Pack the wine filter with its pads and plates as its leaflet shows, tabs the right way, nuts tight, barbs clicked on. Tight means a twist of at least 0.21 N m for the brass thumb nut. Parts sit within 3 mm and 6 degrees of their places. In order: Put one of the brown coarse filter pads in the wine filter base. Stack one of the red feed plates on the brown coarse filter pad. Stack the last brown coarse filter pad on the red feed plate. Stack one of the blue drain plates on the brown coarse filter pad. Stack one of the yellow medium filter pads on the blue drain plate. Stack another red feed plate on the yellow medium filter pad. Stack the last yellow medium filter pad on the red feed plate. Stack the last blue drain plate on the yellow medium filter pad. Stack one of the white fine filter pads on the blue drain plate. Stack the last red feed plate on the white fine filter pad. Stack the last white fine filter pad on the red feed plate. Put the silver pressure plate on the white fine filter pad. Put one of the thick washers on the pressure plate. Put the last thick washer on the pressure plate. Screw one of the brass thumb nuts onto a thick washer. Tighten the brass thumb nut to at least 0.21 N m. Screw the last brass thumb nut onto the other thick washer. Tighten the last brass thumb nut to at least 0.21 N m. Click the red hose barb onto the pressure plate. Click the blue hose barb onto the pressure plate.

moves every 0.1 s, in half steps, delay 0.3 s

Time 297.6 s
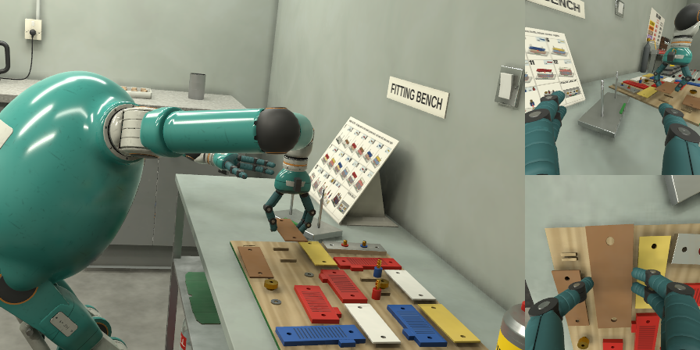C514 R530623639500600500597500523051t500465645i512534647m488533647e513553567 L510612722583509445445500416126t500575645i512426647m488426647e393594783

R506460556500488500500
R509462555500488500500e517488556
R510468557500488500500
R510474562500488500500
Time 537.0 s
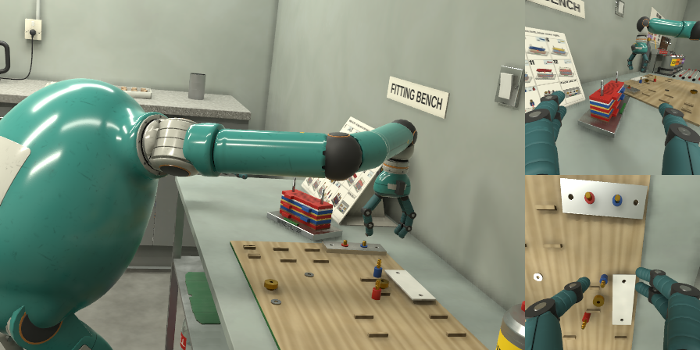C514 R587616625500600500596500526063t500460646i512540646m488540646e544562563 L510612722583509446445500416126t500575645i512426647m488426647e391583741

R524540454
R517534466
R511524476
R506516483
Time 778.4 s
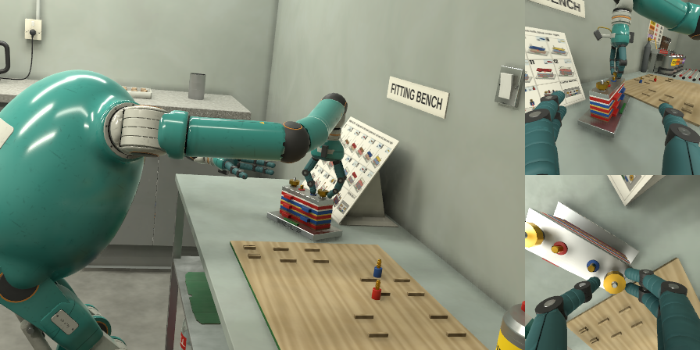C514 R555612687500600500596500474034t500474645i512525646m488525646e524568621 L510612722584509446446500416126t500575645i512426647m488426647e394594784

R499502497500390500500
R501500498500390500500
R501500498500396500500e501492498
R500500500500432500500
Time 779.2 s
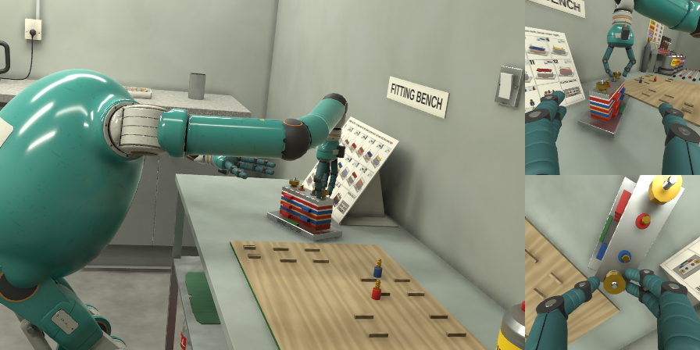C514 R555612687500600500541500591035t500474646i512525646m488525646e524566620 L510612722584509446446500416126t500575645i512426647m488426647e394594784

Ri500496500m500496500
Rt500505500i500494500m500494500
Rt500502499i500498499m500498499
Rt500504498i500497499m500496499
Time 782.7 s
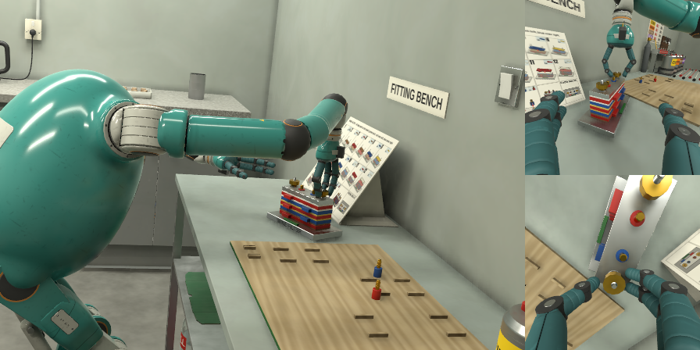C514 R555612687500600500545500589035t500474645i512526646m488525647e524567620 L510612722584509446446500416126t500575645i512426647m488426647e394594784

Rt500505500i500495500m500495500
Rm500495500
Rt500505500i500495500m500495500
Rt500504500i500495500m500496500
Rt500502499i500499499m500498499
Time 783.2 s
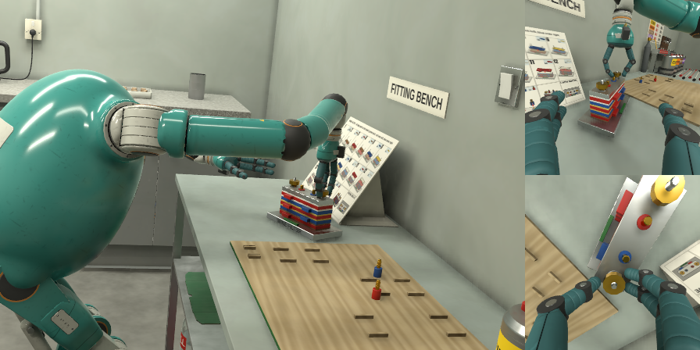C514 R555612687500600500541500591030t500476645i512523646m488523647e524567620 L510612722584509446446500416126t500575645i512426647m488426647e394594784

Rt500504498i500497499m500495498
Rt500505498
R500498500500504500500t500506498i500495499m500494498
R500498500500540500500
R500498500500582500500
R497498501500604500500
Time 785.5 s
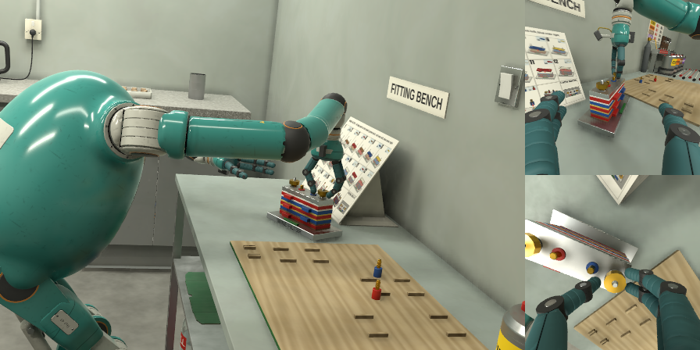C514 R555612687500600500590500455033t500475645i512525647m488525646e524568621 L510612722584509446446500416126t500575645i512426647m488426647e394594784

R500500500500390500500e501492498
R501500498500390500500
R501500498500392500500
R501500498500396500500
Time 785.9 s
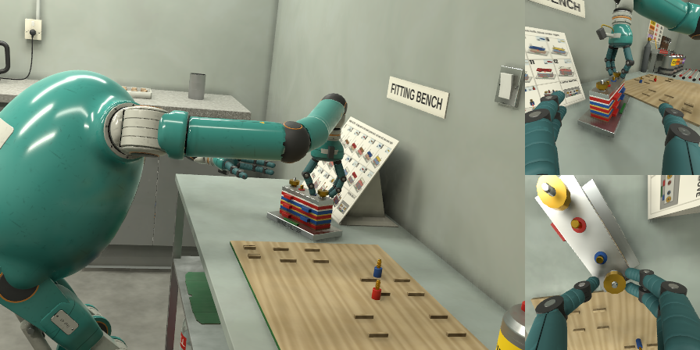C514 R555612687500600500597500523035t500473646i512526647m488525646e524568620 L510612722584509446446500416126t500575645i512426647m488426647e394594784

R500500500500432500500
R500500500500474500500
hold
Rt500504500i500497500m500497500
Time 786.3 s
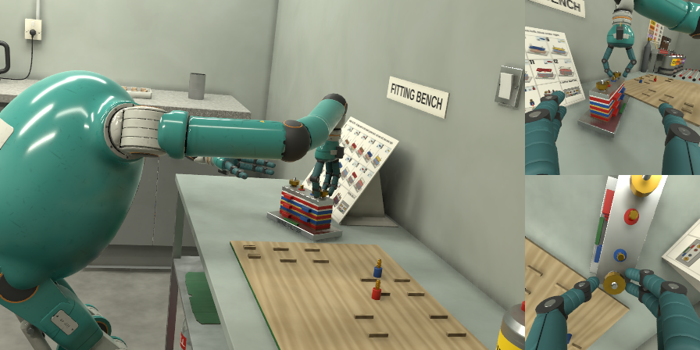C514 R555612687500600500559500581035t500473646i512526647m488525646e524567620 L510612722584509446446500416126t500575645i512426647m488426647e394595784

Rt500506500i500495500m500495500
Rt500506500i500495500
Rt500506500i500495500m500495500
Rt500501500i500499500m500499500
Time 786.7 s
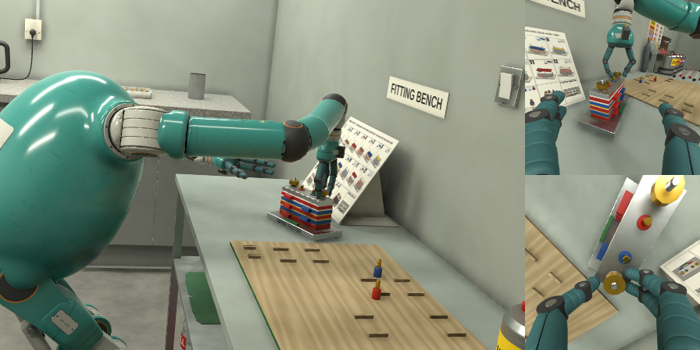C514 R555612687500600500541500591032t500475646i512524647m488524646e524567620 L510612722584509446446500416126t500575645i512426647m488426647e394595784

Rt500503498i500498499m500498499
Rt500506497i500496498m500495498
hold
R500498500500504500500t500506498i500496499m500494499
R500498500500540500500m500495499
R500498500500582500500e499494502
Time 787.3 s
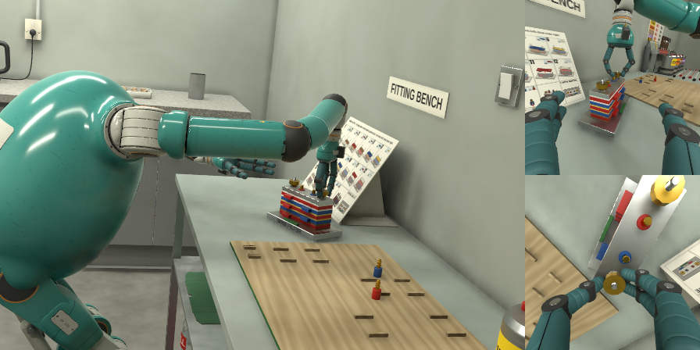C514 R555612687500600500541500591022t500481645i512519646m488521646e524567620 L510612722584509446446500416126t500575645i512426647m488426647e394595784

R500500500500604500500
R499500502500608500500
R499500502500608500500
R500500500500610500500
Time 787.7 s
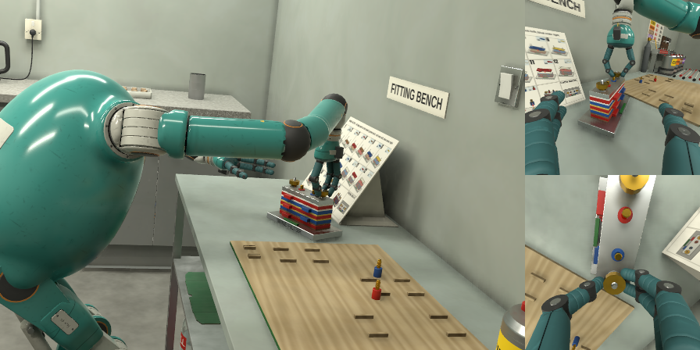C514 R555612687500600500573500568022t500481645i512519646m488521646e524567620 L510612722584509446446500416126t500575645i512426647m488426647e394594784

R500500500500610500500e500498500
R500500500500604500500t500506498i500495499m500494498
R500500500500568500500t500507498m500493498
R498500499500526500500t500508498i500494498
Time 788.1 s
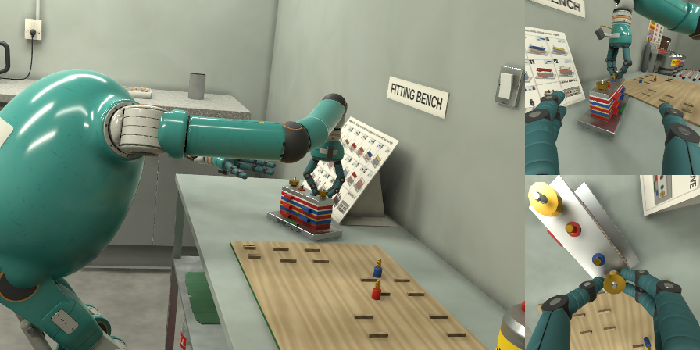C514 R555612687500600500600500504022t500481645i512519646m488520646e524568621 L510612722584509446446500416126t500575645i512426647m488426647e394594784

hold
hold
Rt500506498i500495499m500494499
Rt500502499i500498499m500498499
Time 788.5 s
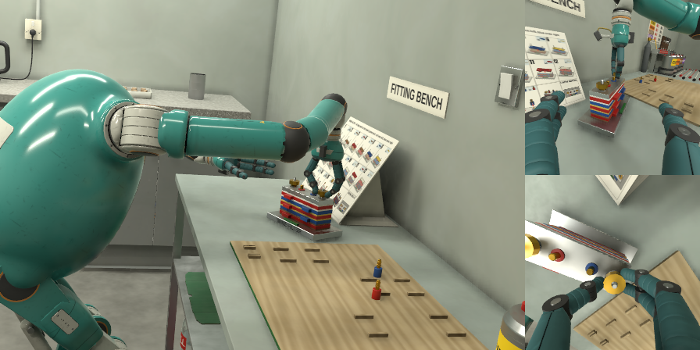C514 R555612687501600500589500455021t500481645i512519646m488520646e524568621 L510612722584509446446500416126t500575645i512426647m488426647e394594784

Rt500499500i500501500m500501500
Rt500498500i500502500m500502500
Rt500497500i500503500m500503500
Rt500496500i500504500m500504500
Rt500495500i500504500m500503500
Rt500496500
Rt500497500
hold
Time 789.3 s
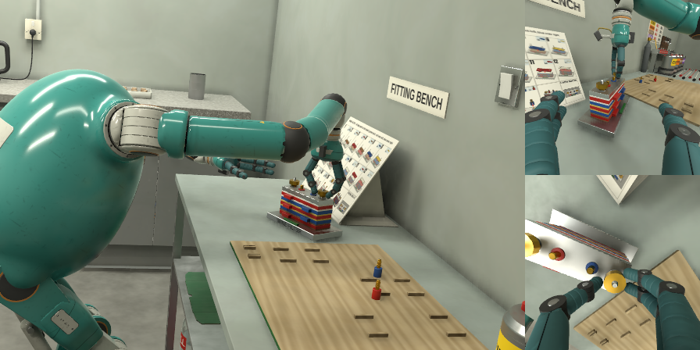C514 R555612687500600500589500455030t500477645i512524646m488524647e524568621 L510612722584509446446500416126t500575645i512426647m488426647e394594784

R500500500500496500500
R500500500500460500500
R501500498500418500500
R501498498500396500500
R501498498500392500500
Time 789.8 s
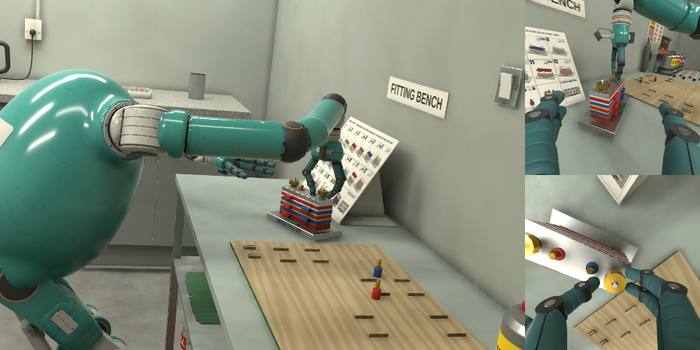C514 R555612687500600500590500456035t500473645i512526646m488525647e524568621 L510612722584509446446500416126t500575645i512426647m488426647e394594784

R501500498500392500500e501490498
R501500498500392500500
R503498499500390500500
R503500499498394499500
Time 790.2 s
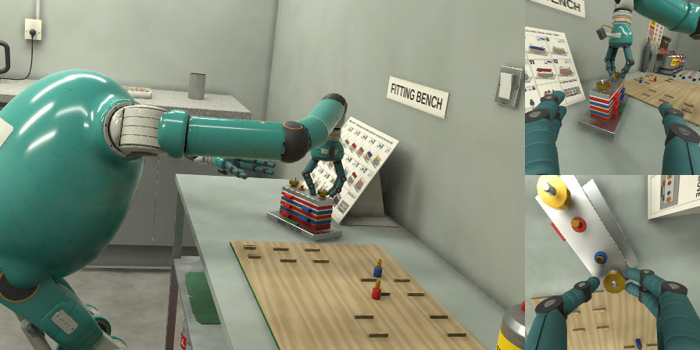C514 R555612687500600500597500523035t500473645i512526646m488525647e524568620 L510612722584509446446500416126t500575645i512426647m488426647e394594784

R500500500500432500500
R500500500500474500500
hold
Rt500503500i500497500m500497500
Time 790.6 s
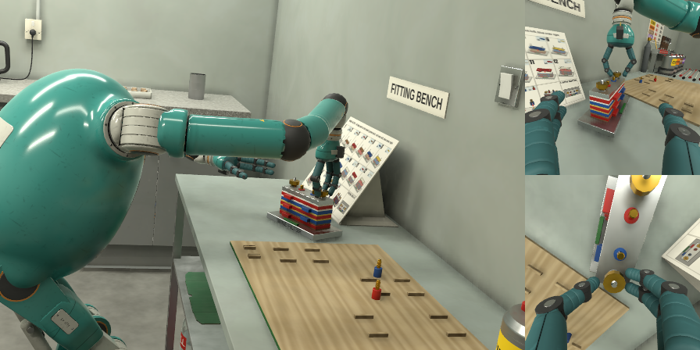C514 R556612686500600500551500586035t500473645i512526646m488525647e524567620 L510612722584509446446500416126t500575645i512426647m488426647e394594784

Rt500504500i500495500m500495500
Rt500504500m500495500
Rt500504500i500495500m500495500
Rt500504500i500495500m500496500
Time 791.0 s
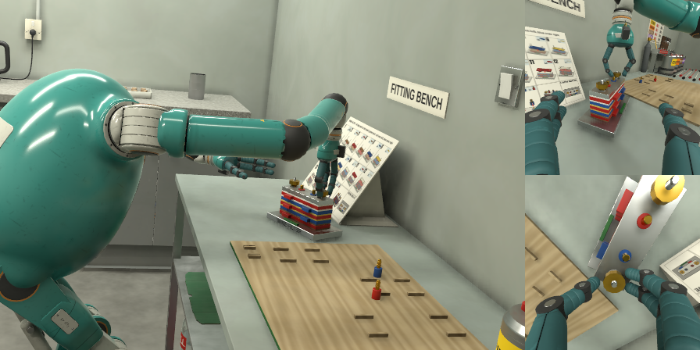C514 R556612686500600500541500591032t500475645i512525646m488524647e524567620 L510612722584509446446500416126t500575645i512426647m488426647e394594784

Rt500501500i500499500m500499500
Rt500503499i500498499m500497499
Rt500507498i500495498m500494498
R500500500500504500500t500508497i500494498m500493498
R500500500500540500500t500509497i500492498m500492498
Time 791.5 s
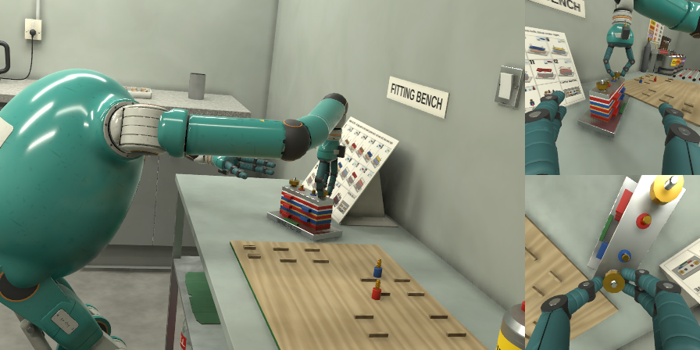C514 R556612687500600500541500591024t500479645i512520647m488520647e524567620 L510612722584509446446500416126t500575645i512426647m488426647e394594784

R500500500500582500500e502498501
R500500500500604500500
R500498500500608500500
R500500500500610500500
R499500502500610500500e498500499
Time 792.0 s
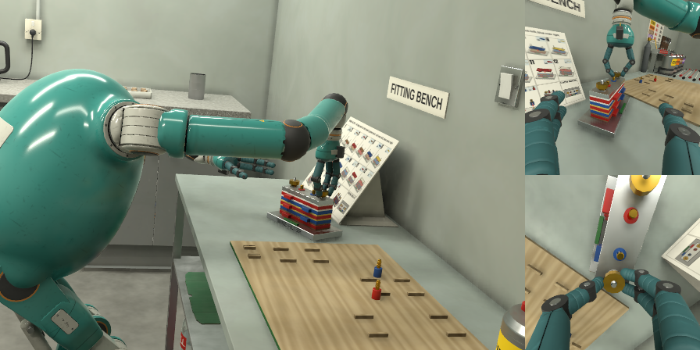C514 R556612687500600500566500575021t500481645i512519646m488519647e524567620 L510612722584509446446500416126t500575645i512426647m488426647e394594784

R499500502500610500500
R500500500500604500500t500507498i500495498m500494498
R498500499500568500500t500503499i500498499m500498499
R498500499500528500500t500499500i500501500m500501500
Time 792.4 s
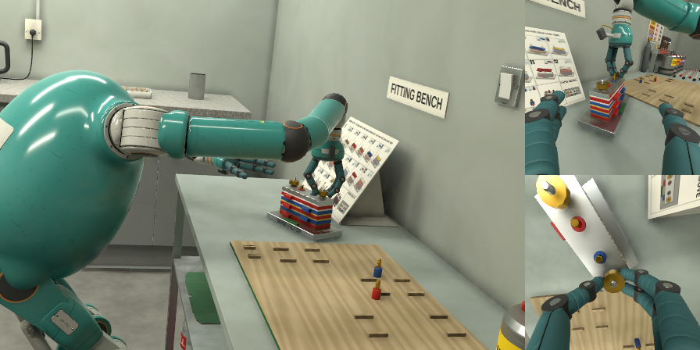C514 R555612687500600500600500504021t500481645i512519646m488519647e524567621 L510612722584509446446500416126t500575645i512426647m488426647e394594784

Rt500498500i500502500m500502500
Rt500497500i500503500m500503500
Rt500496500i500504500m500504500
Rt500496500i500505500m500505500
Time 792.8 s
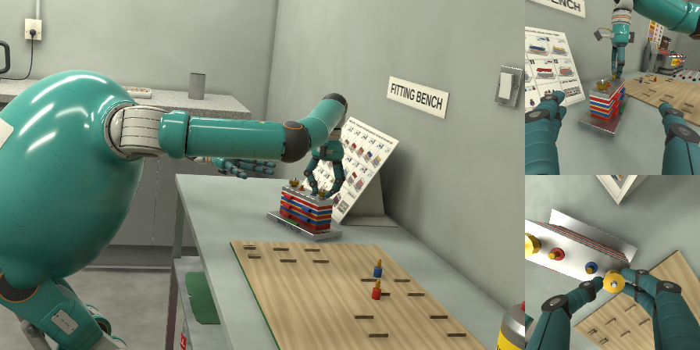C514 R555612687500600500589500454023t500480645i512520646m488520647e524568621 L510612722584509446446500416126t500575645i512426647m488426647e394594784

Rt500497500i500503500
Rt500498500
hold
R500500500500494500500
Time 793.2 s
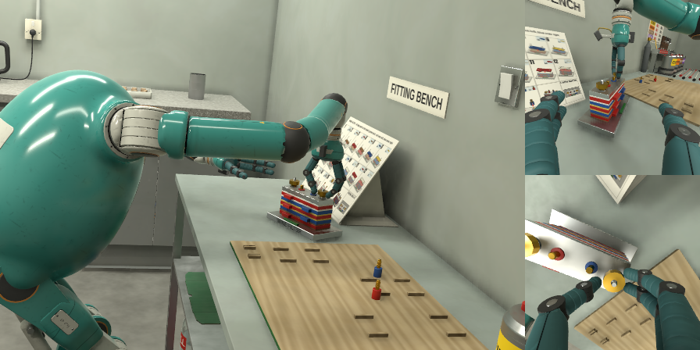C514 R555612687500600500589500454031t500476645i512524646m488524647e524568621 L510612722584509446446500416126t500575645i512426647m488426647e394594784

R500500500500458500500
R500500500500418500500
R500500500500398500500e500492496
R501500498500392500500
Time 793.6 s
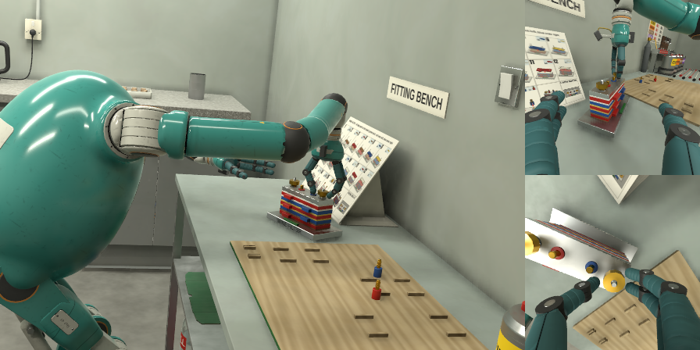C514 R555612687500600500591500459035t500474645i512525646m488526647e524568621 L510612722584509446446500416126t500575645i512426647m488426647e394594784

R501498498500390500500
R500500500500390500500
R502500501500392500500
R503500499500396500500
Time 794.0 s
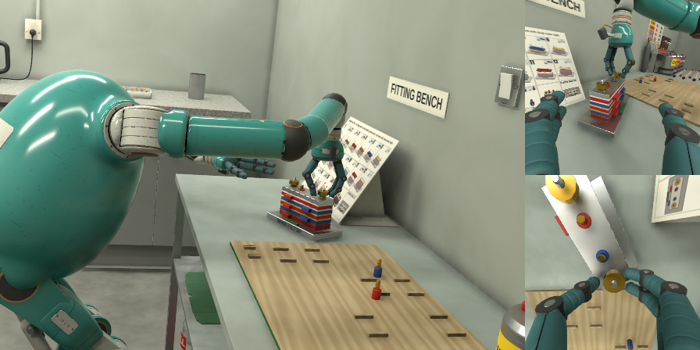C514 R555612687500600500594500533035t500474645i512525646m488526647e524567620 L510612722584509446446500416126t500575645i512426647m488426647e394594784

R501500498500432500500e501492498
R500500500500474500500
hold
R500500500t500503500i500497500m500496500
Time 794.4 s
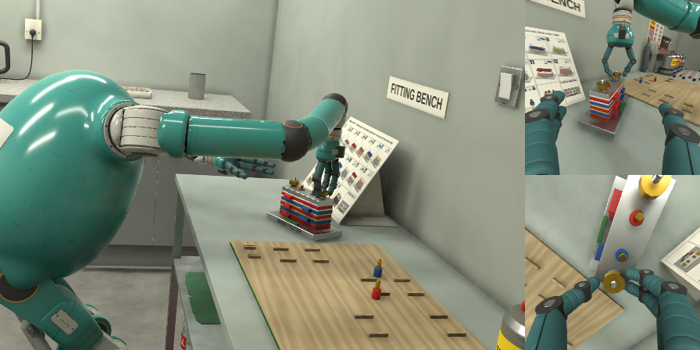C514 R556612687500600500546500589035t500474645i512525646m488526647e524567620 L510612722584509446446500416126t500575645i512426647m488426647e394594784

Rt500504500i500495500m500495500
R501500498500500500500t500504500m500495500
Rt500504500i500495500m500495500
R500500500t500504500i500496500m500496500
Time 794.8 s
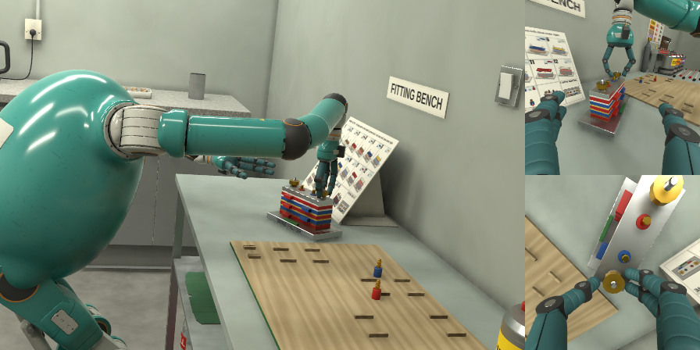C514 R555612687500600500541500591032t500475645i512524646m488524647e524566620 L510612722584509446446500416126t500575645i512426647m488426647e394594784

Rt500501500i500499500m500498500
Rt500504499i500497499m500496499
Rt500507497i500494498m500493497
R500500500500504500500t500508497
R498500499500540500500t500509497i500492498m500492497
R498500499500582500500m500492498
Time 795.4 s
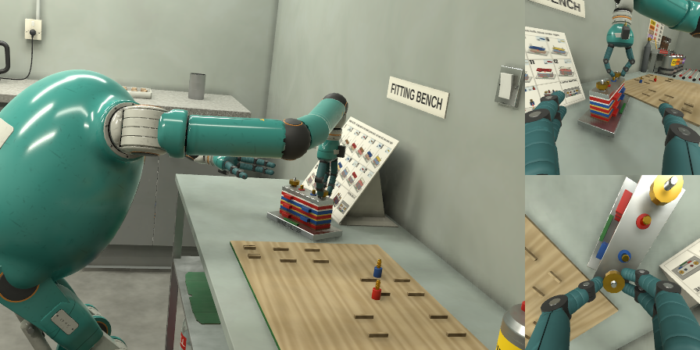C514 R556612687500600500541500591023t500480645i512520647m488520647e524566620 L510612722584509446446500416126t500575645i512426647m488426647e394594784

R498500499500604500500
R499500502500610500500
R499500502500610500500e499498502
R499500502500610500500
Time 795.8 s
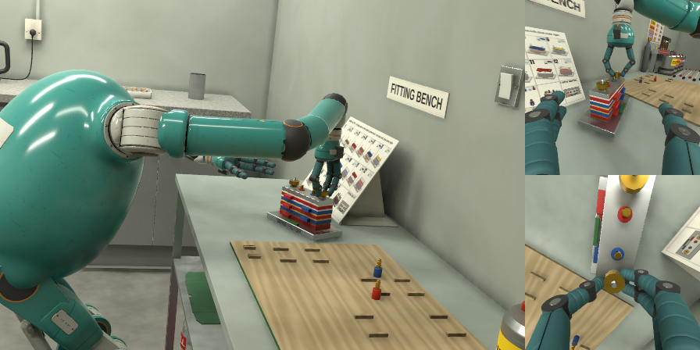C514 R555612687500600500573500568021t500481645i512519646m488519646e524567620 L510612722584509446446500416126t500575645i512426647m488426647e394594784

R499500502500608500500
R499500502500604500500t500507498i500494498m500493498
R500500500500568500500t500502499i500498499m500497499
R498500499502526501500t500499500i500501500m500501500
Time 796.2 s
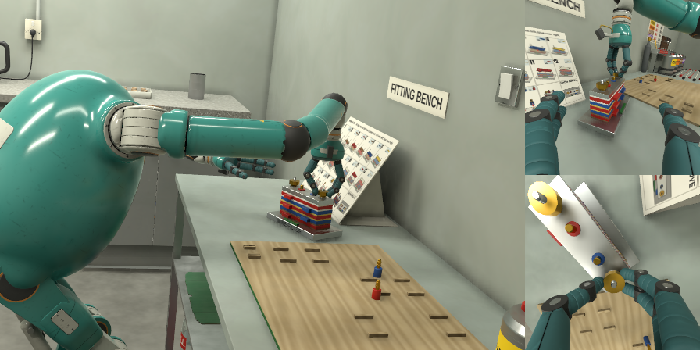C514 R555612687500600500600500493021t500481645i512519646m488519647e524567621 L510612722584509446446500416126t500575645i512426647m488426647e394594784

Rt500498500i500502500m500502500
R500500500500500500500t500497500i500503500m500503500
R500500500t500496500i500504500m500504500
Rt500496500i500505500m500505500
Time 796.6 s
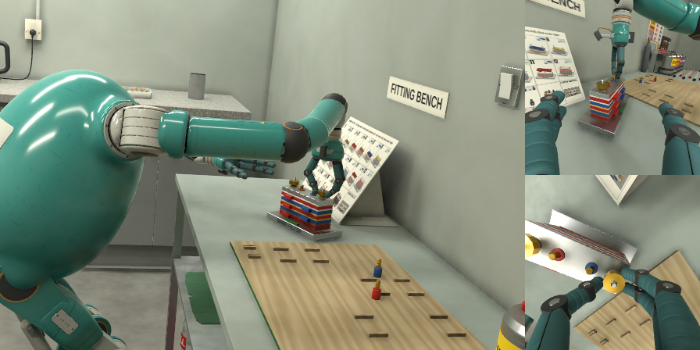C514 R555612687500600500589500455023t500479645i512520647m488520647e524568621 L510612722584509446446500416126t500575645i512426647m488426647e394594784

Rt500497500
Rt500498500i500502500m500502500
hold
R500500500500496500500
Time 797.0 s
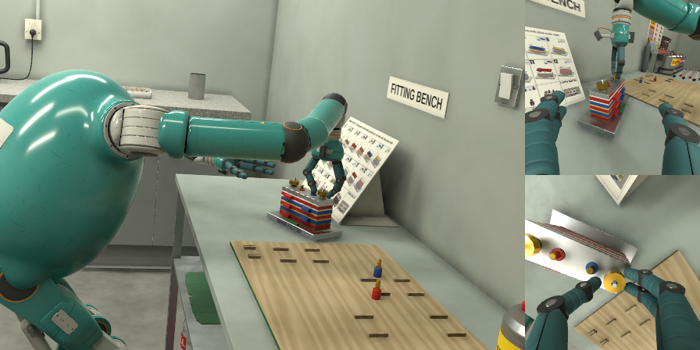C514 R555612687500600500589500455032t500475645i512525647m488525647e524568621 L510612722584509446446500416126t500575645i512426647m488426647e394594784

R500500500500460500500
R501500498500418500500e501492498
R501500498500396500500
R500498500500390500500
R500500500500390500500
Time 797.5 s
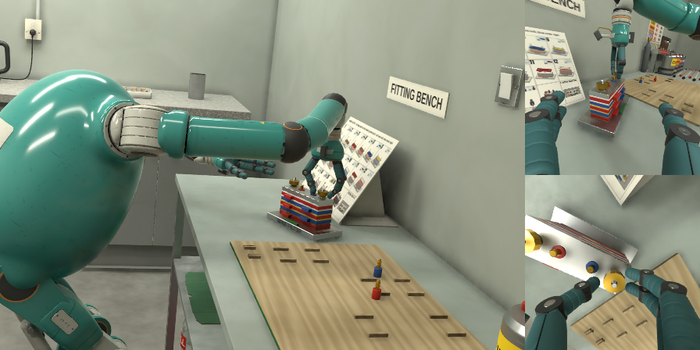C514 R555612687500600500594500466035t500474645i512526647m488526647e524568621 L510612722584509446446500416126t500575645i512426647m488426647e394594784

R501500498500392500500
R501500498500392500500e501492496
R501500498500396500500
R502498501500432500500
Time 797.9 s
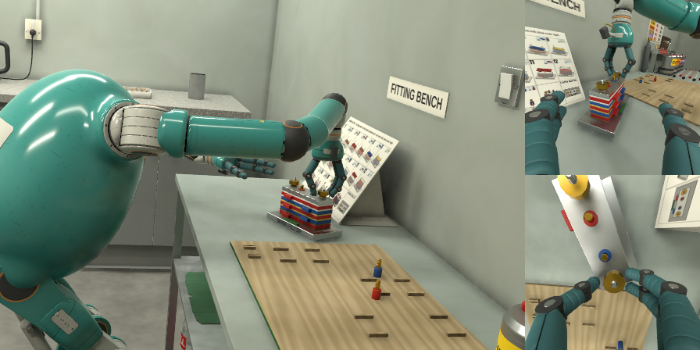C514 R555612687500600500590500543035t500474645i512526647m488526647e524567620 L510612722584509446446500416126t500575645i512426647m488426647e394594784

R502498501500474500500
hold
R500502500500500500500t500502501i500496500m500496500
Rt500504501i500495500m500494500
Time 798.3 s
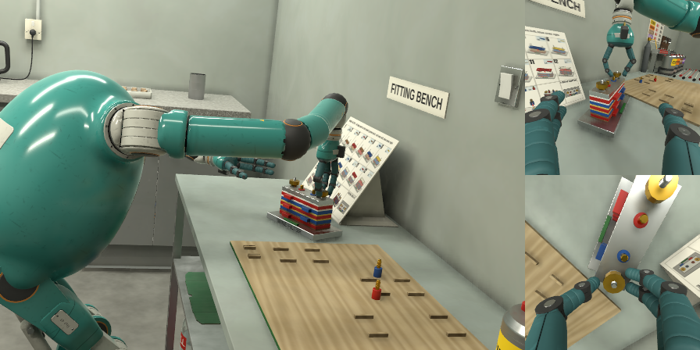C514 R555612687500600500546500589035t500474645i512526647m488526647e524567620 L510612722584509446446500416126t500575645i512426647m488426647e394594784

Rt500504500i500495500
Rt500506500i500495500m500494500
Rt500503499i500498499m500498499
Rt500506499i500496499m500496499
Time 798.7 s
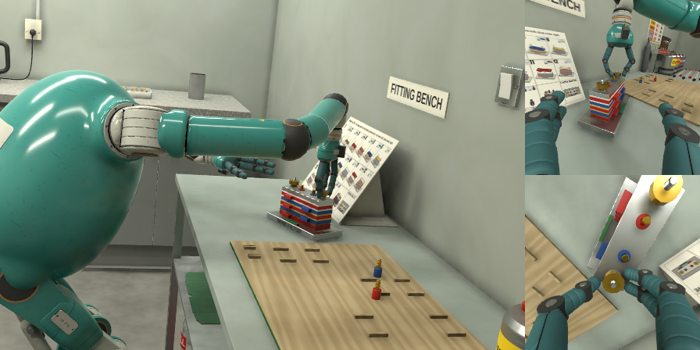C514 R556612687500600500541500591030t500475646i512523647m488523647e524567620 L510612722584509446446500416126t500575645i512426647m488426647e394594784

Rt500509497i500494498m500493498
Rt500510496i500493498m500492497
R500498500500504500500t500510496i500493498m500492497
R498498499500540500500
R498498499500582500500t500509497m500492498
R499498502500604500500
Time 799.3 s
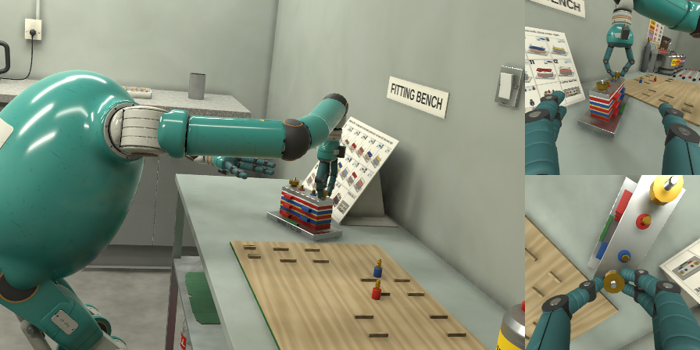C514 R556612687500600500541500591021t500480645i512519646m488519646e524567620 L510612722584509446446500416126t500575645i512426647m488426647e394594784

R499498502500610500500e499498502
R499498502500610500500
R499498502500608500500
R499498502500608500500
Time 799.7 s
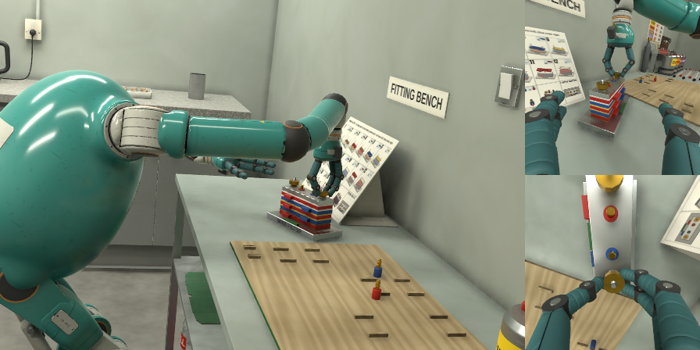C514 R555612687500600500586500552021t500480645i512518646m488519647e524568620 L510612722584509446446500416126t500575645i512426647m488426647e394594784

R499498502500604500500e499498502
R500498500500570500500
R498498499500528500500
hold
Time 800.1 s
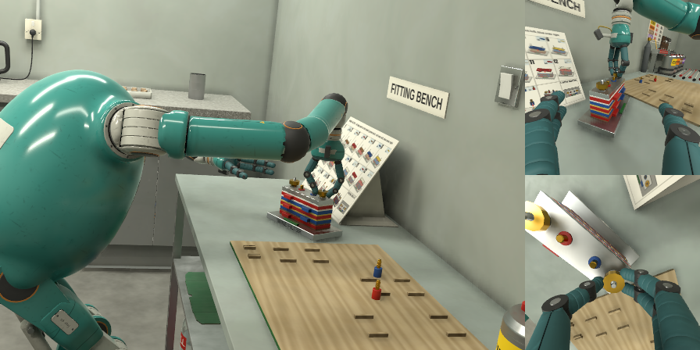C514 R555612687500600500597500475021t500480645i512518646m488519647e524568621 L510612722584509446446500416126t500575645i512426647m488426647e394594784

hold
Rt500507498i500494499m500493498
Rt500503499i500498499m500497499
Rt500499500i500501500m500501500
Rt500498500i500502500m500502500
Rt500497500i500503500m500503500
Rt500496500i500504500m500504500
Rt500495500i500505500m500505500
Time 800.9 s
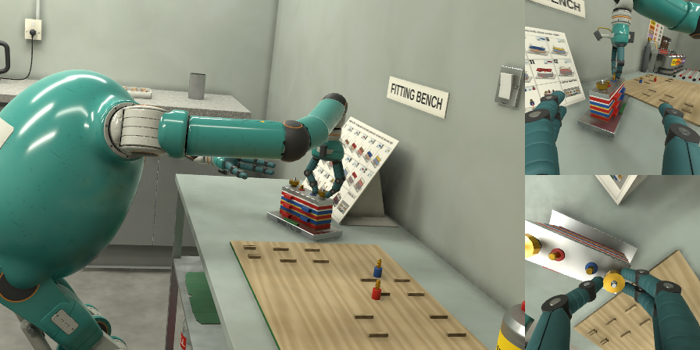C514 R555612687500600500589500455024t500479645i512520647m488520647e524568621 L510612722584509446446500416126t500575645i512426647m488426647e394594784

Ri500503500
Rm500502500
hold
R500500500500496500500
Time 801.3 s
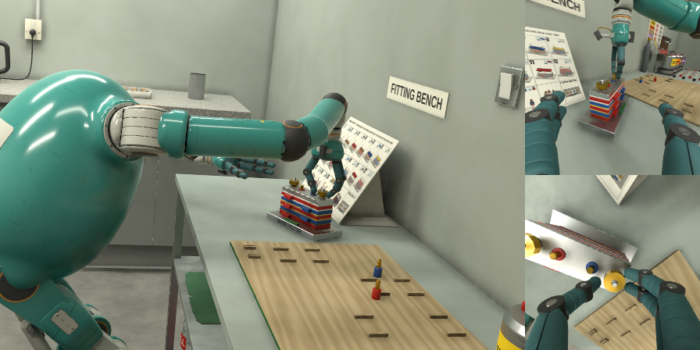C514 R555612687500600500589500455033t500475645i512525647m488525647e524567621 L510612722584509446446500416126t500575645i512426647m488426647e394594784

R500500500500460500500
R501500498500418500500
R501500498500396500500
R501500498500390500500
R501502498500390500500e501494496
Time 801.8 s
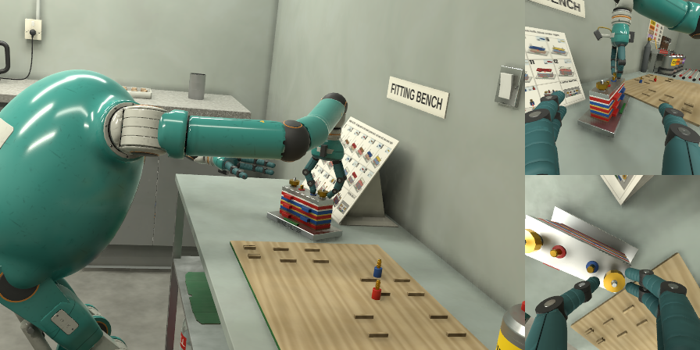C514 R555612687500600500594500465035t500473645i512525647m488526647e524567621 L510612722584509446446500416126t500575645i512426647m488426647e394594784

R501500498500392500500
R501498498500392500500
R501498498500396500500
R501502498500432500500
